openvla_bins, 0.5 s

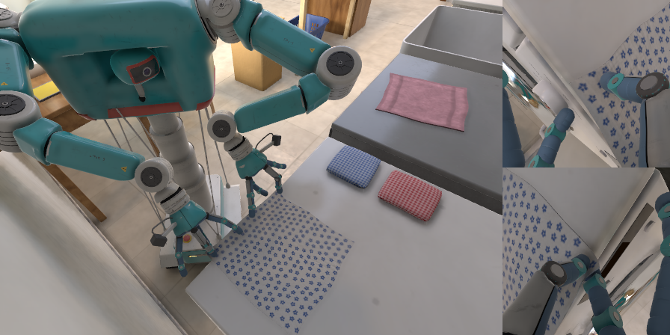R -89 190 585, 53 82 19, -27 -5 96, 0, tips 0 -4 124, 75 0 122, 0 4 127, -75 0 122. L 53 62 680, 57 76 32, 67 -20 -72, 37, tips 0 25 123, 94 0 111, 0 -25 123, -95 0 110. Camera 572, -6 -65 -76

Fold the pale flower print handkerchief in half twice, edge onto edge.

128 128 128 128 128 128 0 128 128 128 128 128 128 128 128 128 128 128 128 132 140 137 127 126 127 75 128 128 128 128 128 128 128 128 128 128 128 128
